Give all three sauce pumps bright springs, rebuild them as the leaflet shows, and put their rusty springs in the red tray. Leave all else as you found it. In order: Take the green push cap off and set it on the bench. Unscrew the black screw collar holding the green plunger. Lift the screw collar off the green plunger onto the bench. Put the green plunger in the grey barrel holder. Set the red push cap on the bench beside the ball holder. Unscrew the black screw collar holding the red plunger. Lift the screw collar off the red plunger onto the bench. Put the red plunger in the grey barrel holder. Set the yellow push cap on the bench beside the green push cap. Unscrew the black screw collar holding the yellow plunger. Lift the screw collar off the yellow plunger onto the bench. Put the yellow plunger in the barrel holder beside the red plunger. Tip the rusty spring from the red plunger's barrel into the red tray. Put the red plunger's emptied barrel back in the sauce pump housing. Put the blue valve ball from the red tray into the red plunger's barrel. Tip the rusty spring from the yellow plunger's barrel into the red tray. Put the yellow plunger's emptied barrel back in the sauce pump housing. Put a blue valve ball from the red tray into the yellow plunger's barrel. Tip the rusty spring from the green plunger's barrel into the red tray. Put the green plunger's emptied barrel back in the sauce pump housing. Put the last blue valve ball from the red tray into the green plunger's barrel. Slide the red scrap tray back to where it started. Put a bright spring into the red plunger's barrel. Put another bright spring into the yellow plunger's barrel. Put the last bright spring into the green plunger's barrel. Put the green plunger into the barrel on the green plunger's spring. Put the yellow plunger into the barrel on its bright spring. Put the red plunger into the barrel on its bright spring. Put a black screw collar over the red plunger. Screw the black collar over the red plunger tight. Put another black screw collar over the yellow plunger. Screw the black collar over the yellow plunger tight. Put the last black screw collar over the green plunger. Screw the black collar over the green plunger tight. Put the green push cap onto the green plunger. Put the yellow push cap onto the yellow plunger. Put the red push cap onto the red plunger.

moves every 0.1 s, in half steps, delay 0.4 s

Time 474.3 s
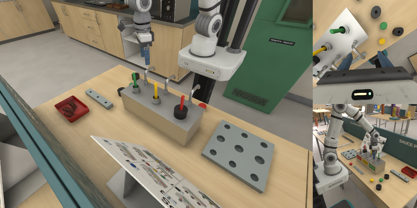C545 R485583411502600495469505595076e544462447

R462564577503472501500
R459566576501472502500
R460568578501472502500
R465568569500474500500
R470568557500478500500
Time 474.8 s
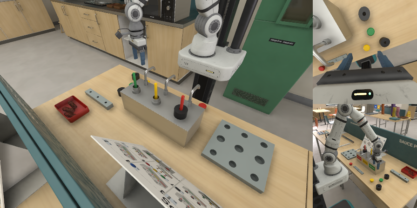C545 R475597433503600496446505584076e531467451

R477562540501486502500
R488554526501492502500
R495550513501494502500
R499552507
R499552503
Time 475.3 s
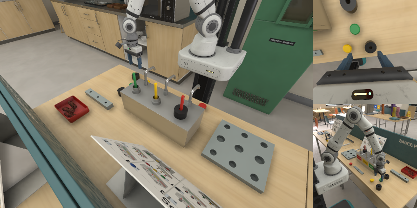C545 R465615452504600496427505568076e513476457

R500548500
R499538498
R500526500
R500514500
hold
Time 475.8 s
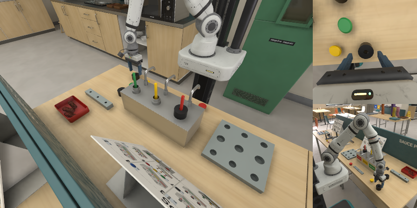C545 R463630455503600497424504564076e501486459

hold
hold
R496498502500504500490
R495498503500508500460
R496498502500506500460
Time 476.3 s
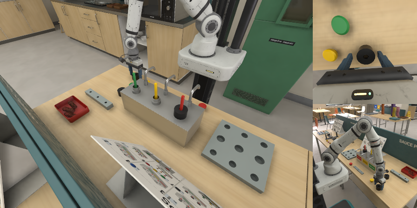C545 R463636455503600497424504564076e497490458

R500500500500502500460
R500500500500500500460
R500500500500500500490
R500500500500500500490
R500500500500500500490
hold
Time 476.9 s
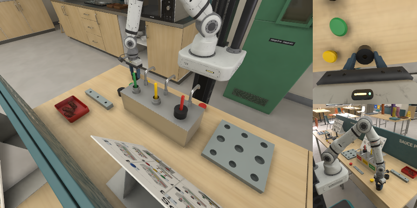C545 R463636456503600497426504567052e497490458

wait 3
R500482500
R500462500
R503444496500498500500
R505436493500496500500
R507428488502492499500
R511422481502486499500
R517416471499480498500
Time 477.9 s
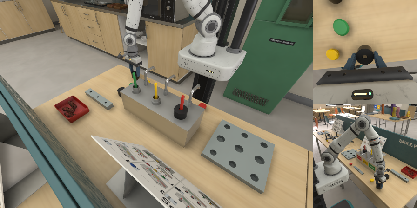C545 R463629455503600497426504567052e502485459

R524410463499472498500
R526408458500470500500
R523408457500470500500
R523410457499468498500
R525410456499468498500
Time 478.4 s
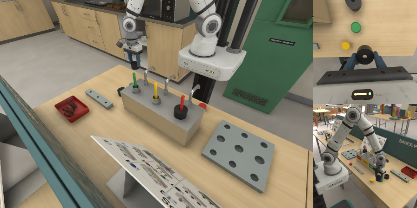C545 R466610450503600498418504557052e515475457

R526418449500470500500
R527428442500470500500
R529448432499470498500
R531464422499472498500
R534480410497472499500
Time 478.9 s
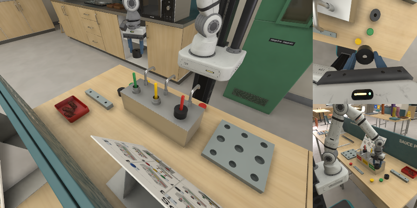C545 R474583436504600499404504528052e541462455

R534492403497472499500
R534498401499472498500
R532498397500474500500
R532500397498474501500
R532498397497472499500
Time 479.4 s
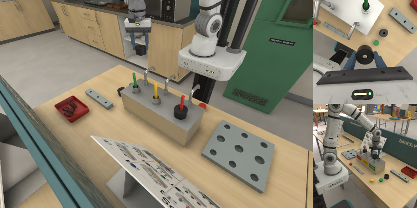C545 R483574414504600500400504501052e549461451

R535498400497472499500
R537500399499472498500
R535500400499474498500
R530498403497476499500
R521502420498480501500
